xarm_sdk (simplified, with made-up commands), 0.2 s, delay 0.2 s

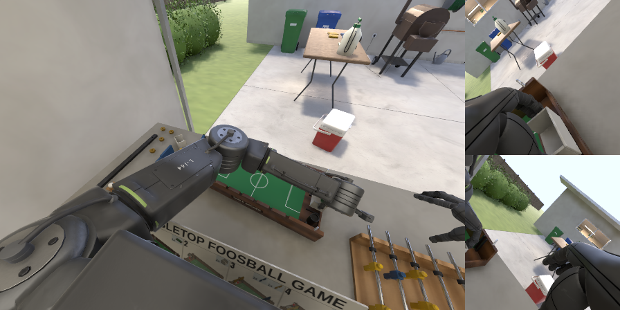R 429 -368 197, 38 14 -91, 86 30 41, 81, tips 13 -10 103, 18 89 104, 3 89 105, -11 90 102, -24 88 86. L 470 -174 72, 0 0 -100, -99 13 0, 53, tips 13 -7 104, 20 -72 106, 5 -73 105, -9 -36 47, -18 -35 43. Base. Camera 126 26 582, 62 24 -75, 36 -93 0
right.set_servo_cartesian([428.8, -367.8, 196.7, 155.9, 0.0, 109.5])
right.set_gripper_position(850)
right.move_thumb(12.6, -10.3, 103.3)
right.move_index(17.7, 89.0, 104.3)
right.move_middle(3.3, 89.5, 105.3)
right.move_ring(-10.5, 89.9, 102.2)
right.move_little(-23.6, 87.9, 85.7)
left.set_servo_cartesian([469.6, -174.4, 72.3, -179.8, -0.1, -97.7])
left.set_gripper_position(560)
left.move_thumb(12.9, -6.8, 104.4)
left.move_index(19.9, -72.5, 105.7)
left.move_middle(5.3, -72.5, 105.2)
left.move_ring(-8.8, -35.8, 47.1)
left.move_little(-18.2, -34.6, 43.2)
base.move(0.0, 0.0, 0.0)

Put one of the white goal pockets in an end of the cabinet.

right.set_servo_cartesian([428.8, -367.9, 196.5, 155.9, 0.1, 109.5])
left.set_servo_cartesian([469.4, -172.6, 72.5, -179.8, -0.1, -97.7])
left.set_gripper_position(403)
left.move_thumb(14.9, -24.8, 103.4)
left.move_index(18.9, -64.1, 105.5)
left.move_middle(5.1, -63.2, 104.1)
left.move_ring(-9.0, -36.0, 46.7)
left.move_little(-17.9, -34.6, 43.3)
base.move(0.3, 0.1, 0.0)
